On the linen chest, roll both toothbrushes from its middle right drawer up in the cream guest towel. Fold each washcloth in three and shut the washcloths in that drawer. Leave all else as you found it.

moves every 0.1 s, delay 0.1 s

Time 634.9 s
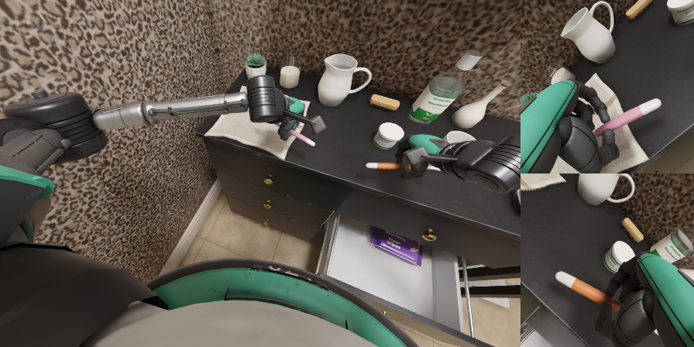C559 R587604321501600508514492599002t518534607i519556608m506544568r490542560l479540555e626549218 L522604348505600507446509417002t517466606i520443608m507455563r490457556l478459551e421558310 E514555

R501499495 L501499496 B503500503
R501499496 L501499497 B502500502
Lt501496499
L500500499
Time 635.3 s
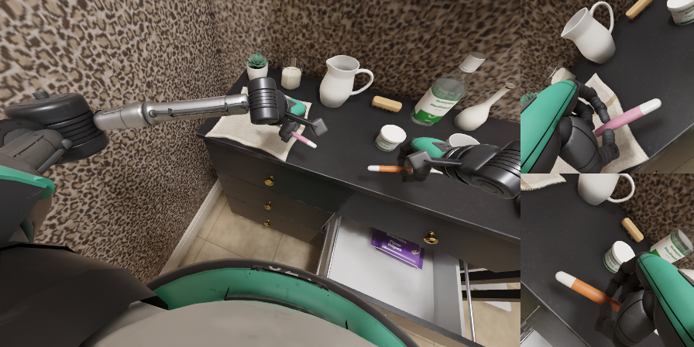C559 R587604319501600508514492599002t518534607i519556608m506544568r490542560l479540555e627547217 L523604346505600507445509417002t517466606i520443608m507455563r490457556l478459551e421558311 E514555

R500500499 B501500501
R500499497500501500500 L500500498
R500499497 L501500498500501500500 B502500502
R501500496 L501500497 B503500502
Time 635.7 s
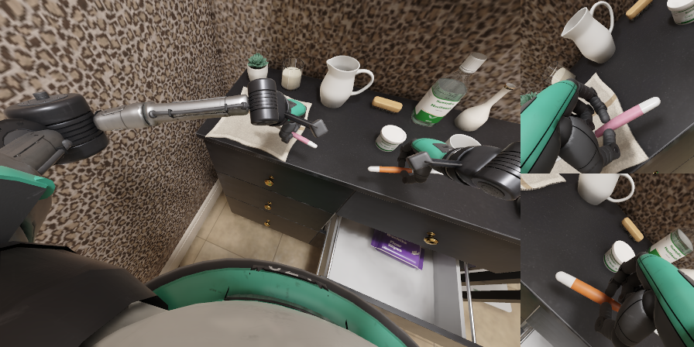C559 R587604318501600508515492599002t518534607i519556608m506544568r490542560l479540555e627547217 L523604346505600507445509417002t518467607i520444608m507455563r490457556l478459551e421558311 E514555

R501500496 L501499497 B504500502
R501500495 L501499497 B503500502
R501499494500501500500 L502499495500501500500 B504500503
R501499493 L502499494 B504500504
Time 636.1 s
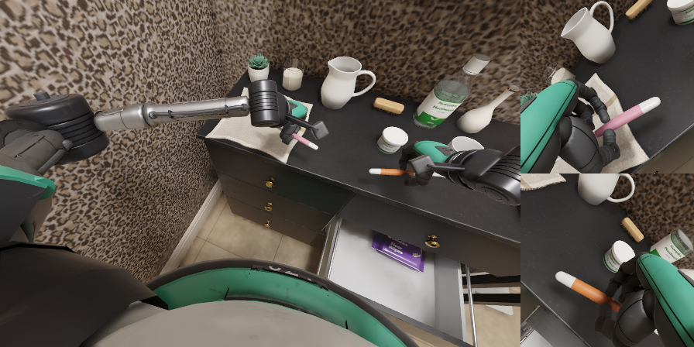C559 R588604316501600508515492599002t518534607i519556608m506544568r490542560l479540555e627545215 L523604344505600507444509418002t518467607i520444608m507455563r490457556l478459551e421558310 E514555

R501499493 L502500494 B505500504
R501500493500501500500 L502500495500501500500 B505500504
R501500492 L502500494 B506500504
R501500492 L502500494t500495498i500506496 B506500504
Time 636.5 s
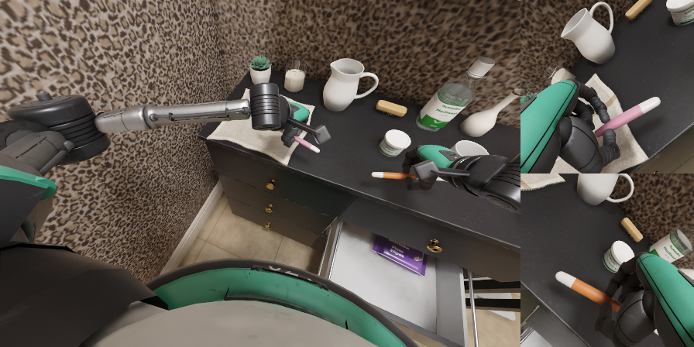C559 R588604313501600508517491598002t518534607i519556608m506544568r490542560l479540555e628541213 L524604342505600507443509418002t518467607i520444608m507455563r490457556l478459551e422559310 E514555

R502499492500501500500 L502500494500501500500 B506500504
R501500492 L502500494 B505500504
R501500492 L502500494 B505500504
R501500493500501500500 L501500494500501500500 B505500504
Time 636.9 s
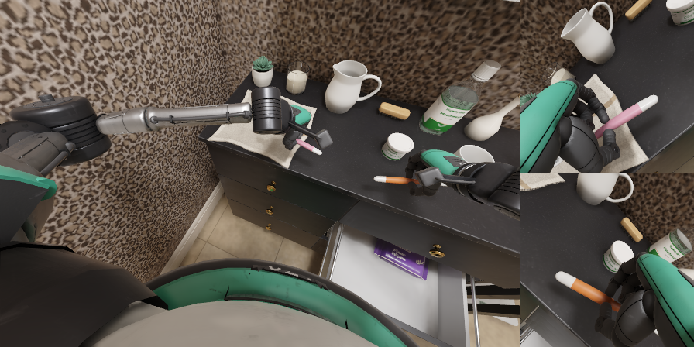C559 R588604310501600509517491598002t518534607i519556608m506544568r490542560l479540555e628537211 L525604340505600507442509419002t518467607i519444607m507455563r490457556l478459551e422559310 E514555

R501499494 L501500495 B505500504
R500500494 L501500496 B505500504
R500500494 L501500496 B504500503
R501500495499501500500 L501500497 B503500503
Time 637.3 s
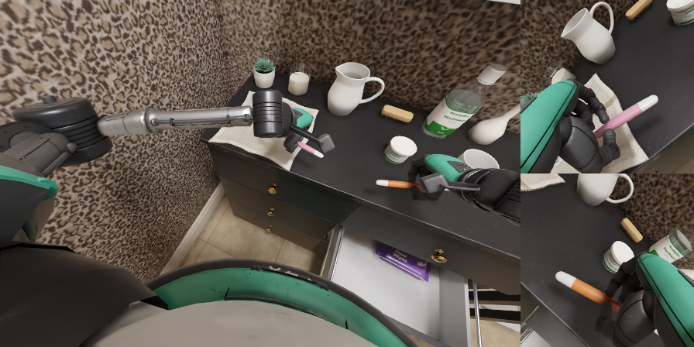C559 R589604307502600509518491598002t518534607i519556608m506544568r490542560l479540555e628533209 L526604337505600507441509419002t518467607i519444607m507455563r490457556l478459551e422560310 E514555

R501499495 L501500497500501500500 B503500502
R500499496 L501499497 B503500502
L500500498
hold
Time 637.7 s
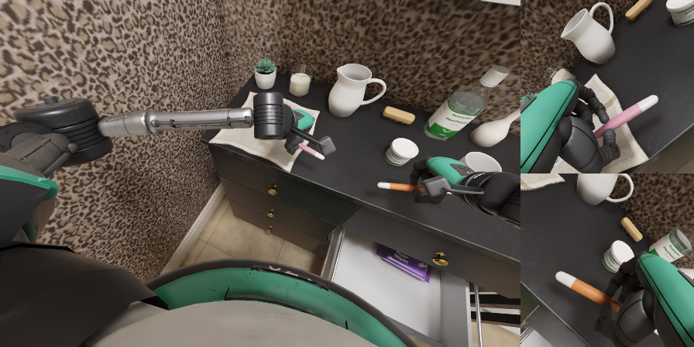C559 R589604306502600508519492598002t518534607i519556608m506544568r490542560l479540555e628531209 L526604336506600507441509420002t518467607i519444607m507455563r490457556l478459551e423560310 E514555

R500500499
hold
hold
hold
R497500502 L497500504
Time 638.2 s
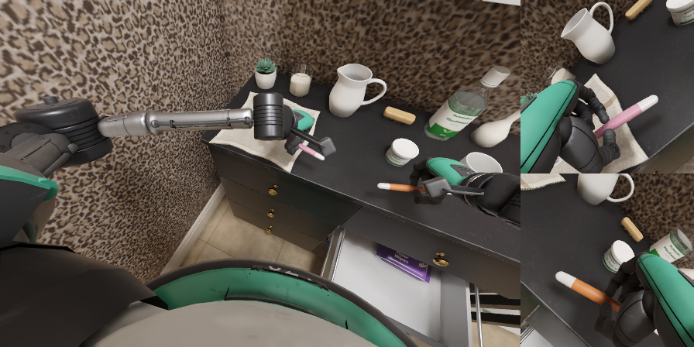C559 R589604306502600508519492598002t518534607i519556608m506544568r490542560l479540555e628530209 L526604336506600507441509420002t518467607i519444607m507455563r490457556l478459551e423560310 E514555

R493500504500501501500 L493500509499499500500
R489501508500502502500 L488500514499497501500
R485501511500502502500 L485500519499497501500
R482502513500502503500 L482502522498496501500
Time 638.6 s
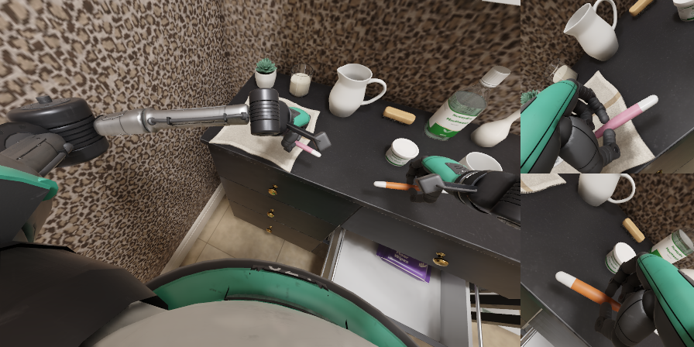C559 R587604307500600508521492598002t518534607i519556608m506544568r490542560l479540555e628535210 L524604339505600507442508419002t518467607i519444607m507455563r490457556l478459551e421559310 E514555

R480502514500503503500 L480504524498496501500
R479501515500503503500 L481506523498496501500
R479501515501503503500 L482507523498495501500
R479502515501503503500 L484508521498495501500
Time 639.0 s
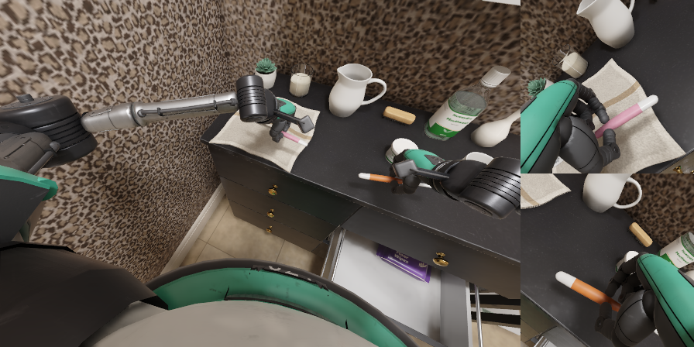C559 R579605313496600508525493597002t518534607i519556608m506544568r490542560l479540555e626549217 L516606349503600504447505416002t518467607i519444607m507455563r490457556l478459551e417558309 E514555

R479502515500503503500 L486508519499496501500
R479502514500503503500 L488509517499496501500
R479502515500503503500 L489510516498496501500
R479502515501503503500 L491512515498496501500e502499502
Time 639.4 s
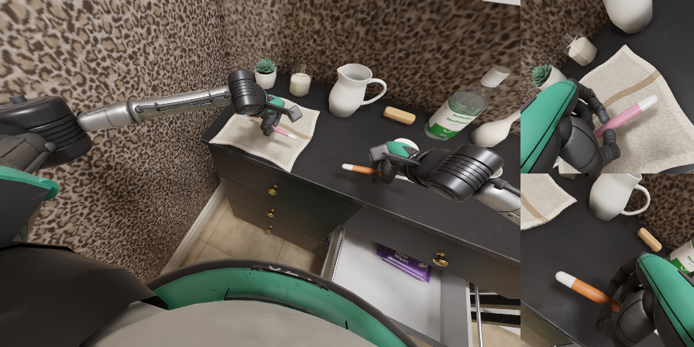C559 R570605319492599508529494595002t518534607i519556608m506544568r490542560l479540555e622562225 L510610357501600502452502412002t518467607i519444607m507455563r490457556l478459551e415558308 E514555

R480502514500503504500 L492514514499497501500
R482501513500503503500 L494516511
R484501511500503503500e489511516 L495518508
R487501508501502502500 L497516505
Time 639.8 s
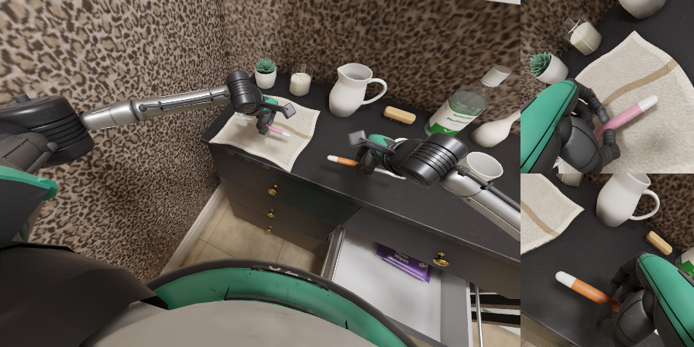C559 R562606325487599509534496594002t518534607i519556608m506544568r490542560l479540555e616570232 L506615363500600500456500410002t518467607i519444607m507455563r490457556l478459551e416558308 E514555

R492501506 L498511503
R496500503 L499506501
hold
hold
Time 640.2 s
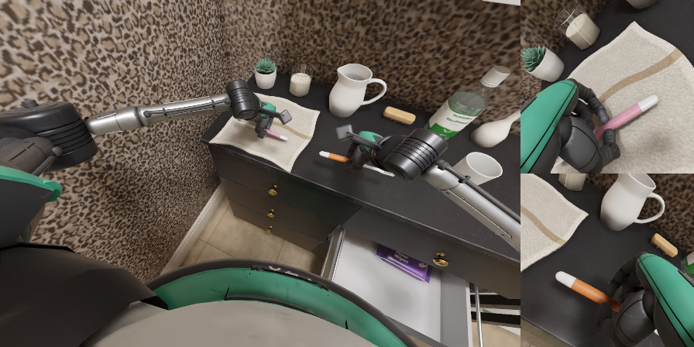C559 R558607328485598509536496593002t518534607i519556608m506544568r490542560l479540555e614573236 L506621364500600500456500410002t518467607i519444607m507455563r490457556l478459551e417560308 E514555

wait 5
L499500500
L499501500
L500503500
L500504500
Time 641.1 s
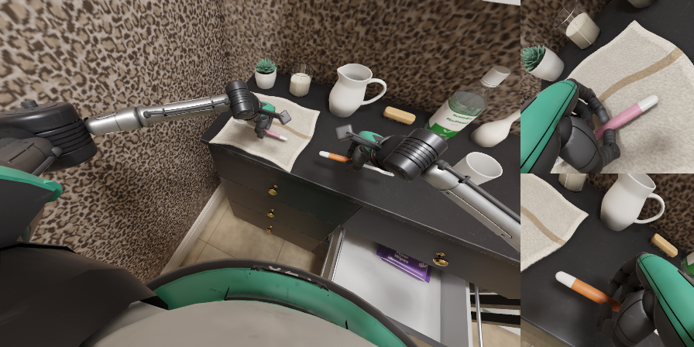C559 R558607328485598510536496593002t518534607i519556608m506544568r490542560l479540555e614573236 L505621364500600500456500410002t518467607i519444607m507455563r490457556l478459551e417560308 E514555

L500505500
L500504500
L501503500
L501502500
